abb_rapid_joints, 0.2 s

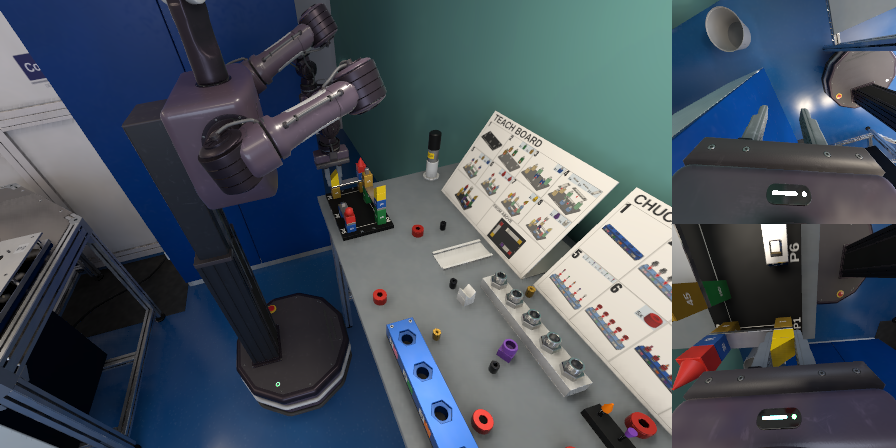R joints 104 -13 -109 97 -66 11 109, 316 129 84, 0 1 -100, -100 -2 0, 27. L joints 114 3 107 108 65 18 -48, 323 534 142, -1 0 -100, -43 -90 0, 46. Torso joints 793. Base. Camera 180 -795 707, 10 74 -66, 97 -22 -11
T_ROB_R: MoveAbsJ [104.3,-13.1,-109.2,97.5,-65.6,10.5,109.3], vmax, fine, tool0;
T_ROB_R: g_MoveTo 26.9;
T_ROB_L: MoveAbsJ [114.4,3.2,106.6,108.3,65.1,18.0,-47.6], vmax, fine, tool0;
T_ROB_L: g_MoveTo 45.6;
Set_torso [793.2];
Set_base [0.0,0.0,0.0];

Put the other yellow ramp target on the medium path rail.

T_ROB_R: MoveAbsJ [104.2,-13.2,-109.3,97.4,-65.6,10.5,109.3], vmax, fine, tool0;
T_ROB_R: g_MoveTo 45.9;
Set_base [0.0,-0.1,0.0];
